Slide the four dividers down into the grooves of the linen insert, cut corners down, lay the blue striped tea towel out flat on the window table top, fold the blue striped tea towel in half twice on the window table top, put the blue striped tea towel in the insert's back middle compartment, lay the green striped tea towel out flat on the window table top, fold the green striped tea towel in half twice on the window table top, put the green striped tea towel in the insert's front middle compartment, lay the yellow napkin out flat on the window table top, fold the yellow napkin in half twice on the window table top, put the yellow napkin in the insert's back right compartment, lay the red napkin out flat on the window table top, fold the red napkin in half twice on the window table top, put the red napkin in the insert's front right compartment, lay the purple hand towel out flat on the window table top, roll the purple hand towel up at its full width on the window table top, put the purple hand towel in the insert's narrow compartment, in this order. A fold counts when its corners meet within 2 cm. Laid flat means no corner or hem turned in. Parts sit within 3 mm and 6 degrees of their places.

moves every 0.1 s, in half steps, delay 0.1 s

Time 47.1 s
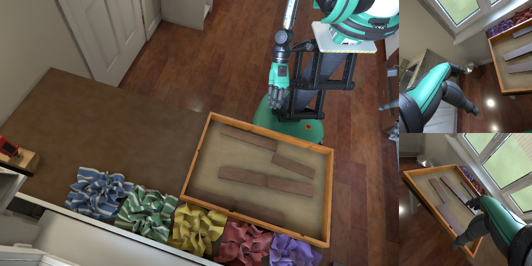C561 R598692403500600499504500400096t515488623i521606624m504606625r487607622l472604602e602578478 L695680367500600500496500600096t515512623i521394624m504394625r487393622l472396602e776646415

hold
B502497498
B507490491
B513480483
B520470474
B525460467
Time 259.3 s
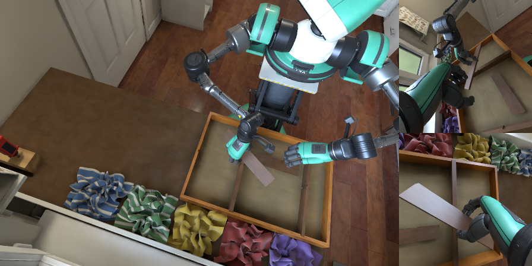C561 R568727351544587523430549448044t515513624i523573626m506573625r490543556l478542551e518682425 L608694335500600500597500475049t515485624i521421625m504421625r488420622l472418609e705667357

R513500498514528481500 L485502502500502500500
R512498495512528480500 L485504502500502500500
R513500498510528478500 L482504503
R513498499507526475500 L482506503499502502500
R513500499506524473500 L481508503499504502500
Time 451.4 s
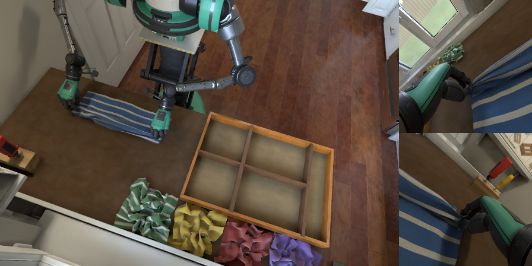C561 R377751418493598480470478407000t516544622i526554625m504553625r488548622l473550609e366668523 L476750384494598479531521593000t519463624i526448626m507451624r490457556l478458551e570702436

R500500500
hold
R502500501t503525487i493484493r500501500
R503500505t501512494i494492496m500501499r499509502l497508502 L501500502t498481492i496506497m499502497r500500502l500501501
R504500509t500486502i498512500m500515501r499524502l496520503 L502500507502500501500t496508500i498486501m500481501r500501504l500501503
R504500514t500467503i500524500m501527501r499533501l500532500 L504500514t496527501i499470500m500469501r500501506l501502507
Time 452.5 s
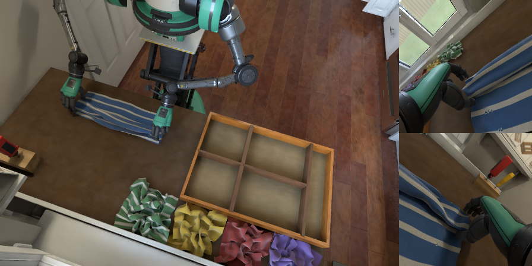C561 R380752423494598481469480407058t515510624i521583625m504582625r488582622l472585610e365664524 L478750389494598482531519593060t515491624i524417626m506416625r490459563l478461557e573702438

R509500526 L509500527502500499500r500500502l500500501
R507498525502500499500 L509500526504500499500
R507500525504500499500 L507500525504500499500r500501502l500501501e508494500
R509500526504500499500 L507500525504500499500r500501501
R509502526505500497500 L506500524
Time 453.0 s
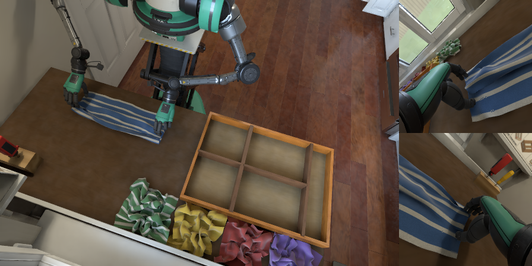C561 R382751430494599484469483406060t515509624i521584625m504585625r488585621l473587609e364658524 L480751396495599485531516594060t515491624i524416625m506416625r490459566l478461559e575701440

R507502525 L507502525504500499500
R507500525502500499500 L507502525505500497500
R509498526504500499500 L507500525
R510498524 L509500526502502499500
R510500524504502499500 L511502526504500499500
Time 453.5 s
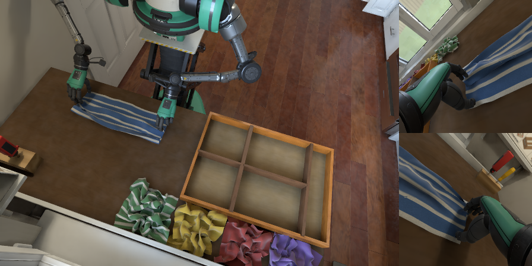C561 R384752436496599487469486406060t515509624i521584625m504585625r488585621l473587609e363651523 L482751402496599488531513594060t515491624i524416625m506416625r490460566l478461560e577701442

R509502526 L511502526504500499500
R509500526504500499500 L510502524
R506500523 L509500521502500499500
R505500518502500499500 L506498516502500499500
R505502512 L504498514
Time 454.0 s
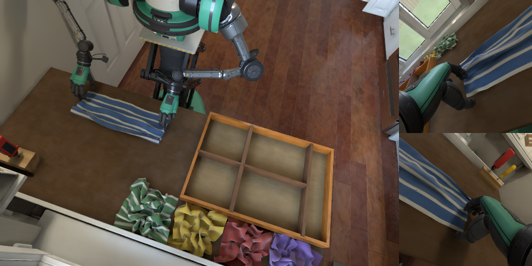C561 R386752443496599490468489406060t515509624i521584625m504585625r488585621l473587609e362646521 L484751409497599490532510594060t515491624i524416625m506416625r490460566l478461560e580700444

R504500507 L504500509502500501500
R503500505
hold
L500498500
hold
R498498499t500498500i500502500m500502500r500502500l500502500 Lt500502500i500497500m500497500
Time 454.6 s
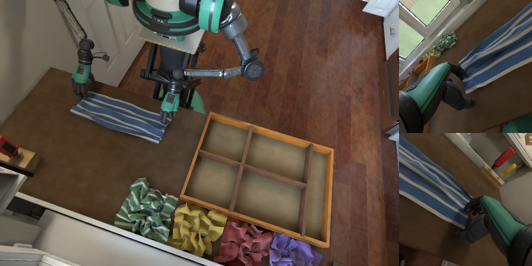C561 R387752445496599491468490406060t515509624i521584625m504585625r488585621l473587609e362645521 L485751411497600492532509594060t515491624i524416625m506416625r490460566l478461560e581700445

R499486496t500492500i500508500m500508500r500507500l500504500 L499488498t500508500i500492500m500492500
R498474491502500501500t500491500i500509500m500509500r500509500l500505499 L495476495t500509500i500491500m500491500
R496462484504500499500t500493500m500507500l500505498 L489464488502500499500
R492458477507500498500l500505498 L485460479505500497500m500497500e482502474
R486468469512500495500i500501500 L481468464512500495500i500499500e471502463
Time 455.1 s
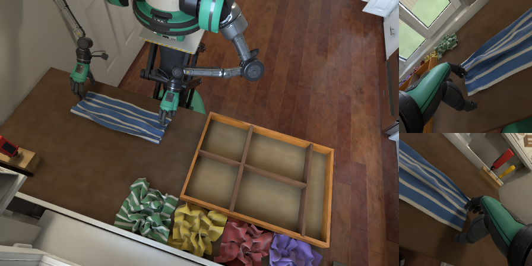C561 R387748443497600492468491406078t515501624i521593625m504593625r488594621l473592608e362640519 L484747410497600492532508594077t515499624i524407626m506407625r490460566l478461560e580700444

R484484462519500493500l500501500 L481482451519500493500
R483494458525500493500e493510475 L478492444526500491500
R482500460525498493500e492500454 L478500446526500491500
R488518470519498493500e494494440 L484518462518500495500
R496536478508500494500e496502441 L493538481e488508492
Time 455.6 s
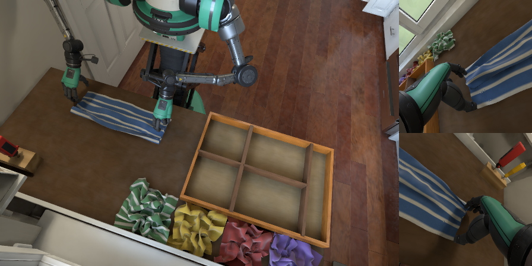C561 R382744434503599511469511406080t515499624i521594625m504594625r488594621l473595607e360637509 L479743397504599511532488594079t515500624i524406626m506406625r490460566l478461560e568701433

R501538490e497512460 L499540496502500499500e495508505
R501526496500500500500e498512479 L498526499
R501514502e498510493 L501516504
R499506502e498506501
R500498500e499500504 L501498498
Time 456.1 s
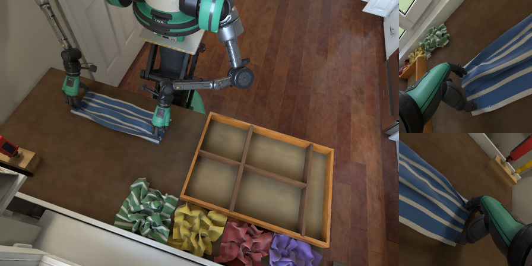C561 R383751432504599514469514406080t515499624i521594625m504594625r488594621l473595607e360639502 L478751397505599513532486594079t515500624i524406626m506406625r490460566l478461560e567703434

hold
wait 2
R500502500 L500502500
hold
hold
R501502502 L499502502
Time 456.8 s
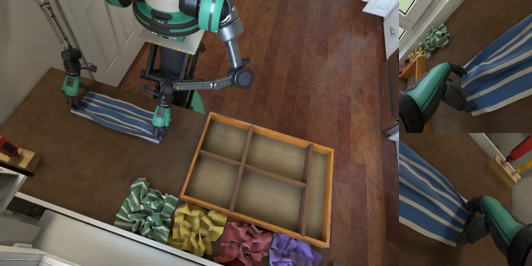C561 R383751432504599513469514406080t515499624i521594625m504595625r488594621l473595607e360639503 L478751396505599513532486594079t515500624i524406626m506406625r490460566l478461560e567703434

hold
R502502507 L503502505
R504500509m500499500 L504500509
R504500516 L506502516
R505498518 L507502521
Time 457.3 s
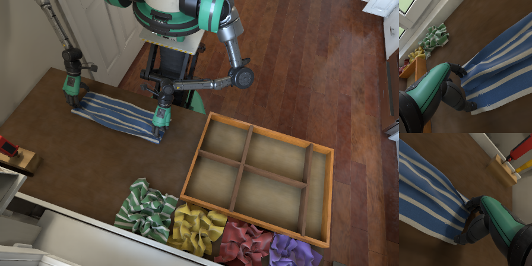C561 R383752433504599513469514406080t515499624i521594625m504595625r488594621l473595607e360640504 L478752397505599513532486594079t515500624i524406626m506406625r490460566l478461560e568703434

R507500521 L507502521
R509500521 L507502521
R507502521 L507502521
R507500521 L506500523
R507502521 L507500521
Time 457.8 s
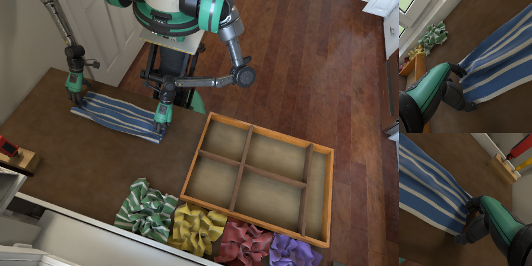C561 R385752438504599513469514406080t515499624i521594625m504594625r488594621l473595607e360642511 L480752402505599513532486594080t515500624i524406626m506406625r490460566l478461560e570703437

R507502521 L507502521
R506502516 L506502516
R503500511 L505502512
R502500507
R501500502
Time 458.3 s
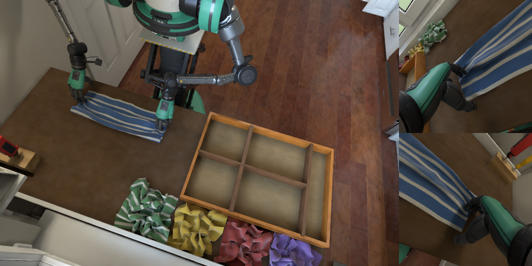C561 R386752443504599513469514406080t515499624i521594625m504594625r488594621l473595607e361644516 L482752407505599513532486594080t515500624i524406626m506406625r490460566l478461560e572703439

hold
hold
hold
R501500504 L501500502
R502500507 L504500507
R502500509 L507500512
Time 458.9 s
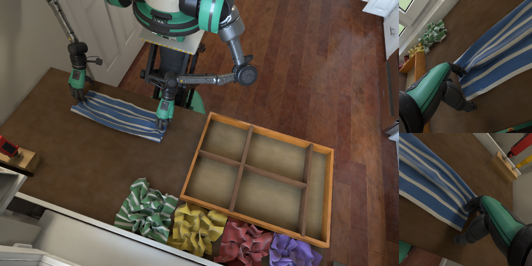C561 R386752444504599513469514406080t515499624i521595625m504594625r488594621l473595607e361643516 L482753408505599513532486594080t515500624i524406626m506405625r490460566l478461560e573703439

R503500511 L506500514
R504500514 L508500517
R504502516i499499501 L509500519
R503502518 L509500521
R503502519 L509500521
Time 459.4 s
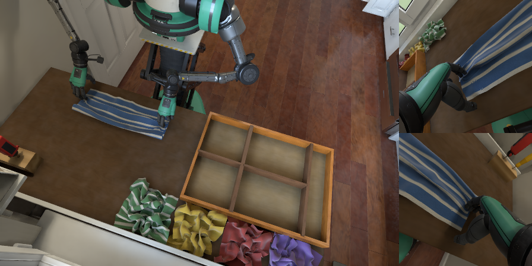C561 R387752447504599513469514406080t515499624i521595626m504594625r488594621l473595607e361641516 L484753412505599513532486594080t515500624i524406626m506405625r490460566l478461560e574703441

R503500518i500498500 L507500521m500501501
R503500518 L507500519
R503500518 L507500519
R503500518i501499500 L509500519
R505500518 L509500519
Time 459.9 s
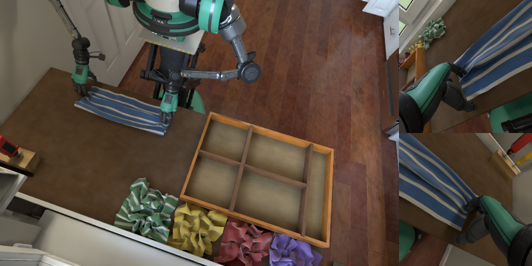C561 R388753451504599513469514406080t515499624i520594626m504594625r488594621l473595607e361637515 L486752417505599513532486594080t515501624i524406626m506406626r490460566l478461560e577702443

R505500518500500500500 L509500519
R505502518 L507500519m500500499e509490505
R504502516 L507500519
R504500514 L508500517
R502502513 L506502514
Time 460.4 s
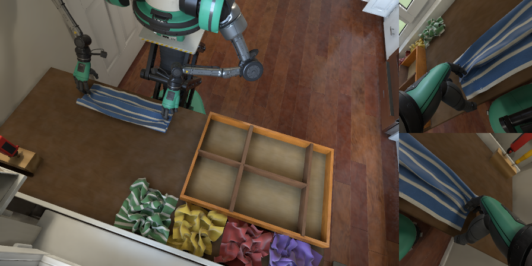C561 R389753455504599513469514406080t515499624i521594626m504594625r488594621l473595607e361635516 L488752421505599513532486594080t515501624i524406626m506406625r490460566l478461560e579701445

R502500509i499500500 L504500509
R502502507 L502500507
hold
hold
Ri500499500 Lm500500501
